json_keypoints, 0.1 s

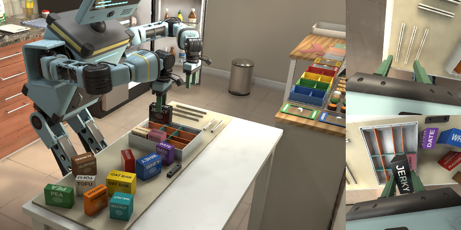R 486 -52 204, -1 0 -100, 15 -99 0, 39. L 434 351 168, 0 0 -100, -1 -100 0, 56. Base. Camera 1202 -1352 876, -41 81 -43, 88 47 5
{"right": {"points": [488.0, -52.5, 324.5, 481.9, -23.3, 204.5, 490.9, -81.6, 204.4]}, "left": {"points": [433.7, 351.3, 288.0, 433.4, 313.2, 168.1, 434.1, 389.2, 168.0]}, "base": [0.0, 0.0, 0.000]}

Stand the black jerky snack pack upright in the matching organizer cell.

{"right": {"points": [517.6, -10.3, 302.4, 515.1, 13.2, 182.5, 519.8, -33.3, 182.4]}, "left": {"points": [433.6, 351.5, 287.8, 433.3, 313.2, 167.9, 434.0, 389.2, 167.8]}}
